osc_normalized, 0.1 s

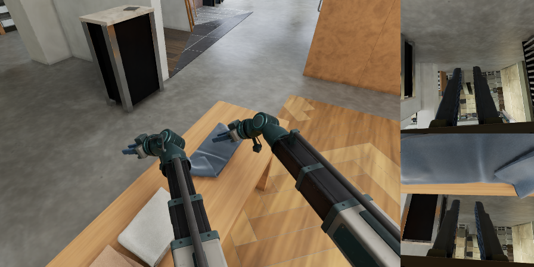R 782 -14 549, 61 46 -65, -59 81 1, 24. L 765 326 581, 60 61 -51, -71 70 0, 18. Camera 98 204 1158, 76 -16 -63, -23 -97 -2

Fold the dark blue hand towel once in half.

[0.061, -0.089, -0.020, -0.018, 0.025, 0.057, 0.41, -0.028, -0.163, -0.025, -0.025, 0.020, 0.000, 0.55]
